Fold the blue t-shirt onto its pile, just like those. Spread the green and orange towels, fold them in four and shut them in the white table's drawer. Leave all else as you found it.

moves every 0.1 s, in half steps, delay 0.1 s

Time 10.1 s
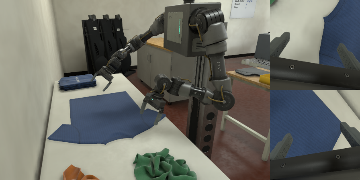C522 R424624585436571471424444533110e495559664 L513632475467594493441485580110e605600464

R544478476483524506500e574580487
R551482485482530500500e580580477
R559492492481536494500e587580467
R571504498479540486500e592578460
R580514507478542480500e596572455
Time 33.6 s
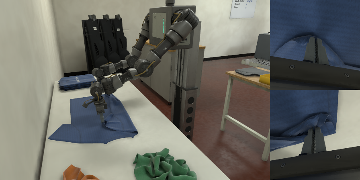C522 R438658627535593513466500594004e488590650 L444656510508600503474500597004e510575528

R497500504 L499498498
R495500503500500500512 L499498498500500500510
R495500503 L497500499
R493500504499502503510 L495500498500500500510
R485496501496502509500 L488494495497500508500
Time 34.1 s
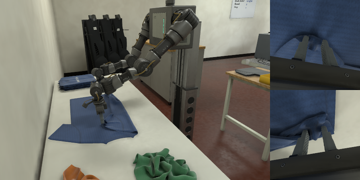C522 R437658628535593513466500594037e487590650 L443656510508600503474499597037e509574528

R474492498493500517510 L483490493496502513510
R468490494493500522500 L483488493493500517500
R467488492494500523500 L483486493494500519500
R464476491492500524500 L488476495494502519500
R465462489490500525500 L494464496493504517500
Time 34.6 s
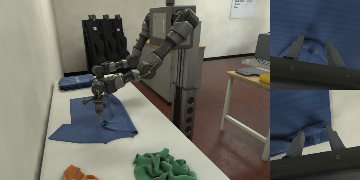C522 R429656627519598507466500594050e489591652 L439653508495600498475501597050e514579529

R465452489489500528500 L499458498493504517500
R464450487489500528500 L500456500493504517500
R467452488491500527500 L497456499493504517500
R465450489491500527500 L496456500493506517500
R465452489491500527500 L497456499493506517500
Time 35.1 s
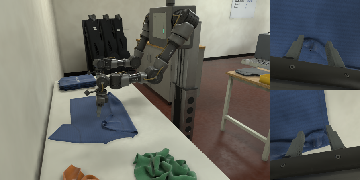C522 R420643623495600498466500594050e494594654 L438642508479598492479503598050e524587531

R464452487489500528500 L499454498493504517500
R466452486489500528500 L499454498492504515500
R469454487490500525500 L500458500494504514500
R480470492495500516500 L498474501
L500492500499502503500
